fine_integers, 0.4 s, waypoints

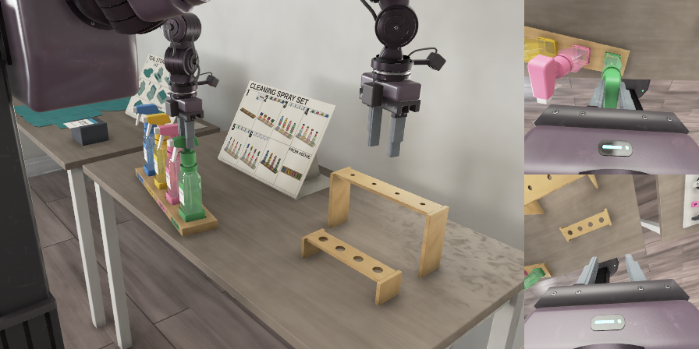R 475 -349 363, -1 0 -100, -27 -96 0, 50. L 390 196 237, 1 0 -100, -8 -100 0, 23. Base. Camera -239 -880 679, 58 71 -40, 78 -63 0
47481,-34850,36330,-31104,4236,139,5009,39006,19632,23672,-31381,1196,-94,2307,0,0,0

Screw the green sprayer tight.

47495,-34771,36370,-31103,4233,129,5009,39035,19663,23596,-28041,14056,-140,103,-7,5,2
